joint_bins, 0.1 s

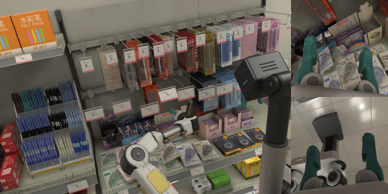R joints 79 36 99 77 143 -106 -170, 418 -292 355, 0 0 -100, 0 -100 0, 72. L joints 39 57 94 109 50 -63 -133, 583 -1 286, 95 -7 -31, -26 -73 -63, 72. Torso joints 666. Camera -460 372 963, 88 -18 -45, -27 -95 -13

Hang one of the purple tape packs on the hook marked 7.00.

128 128 128 128 128 128 128 255 127 128 127 127 125 128 129 255 128
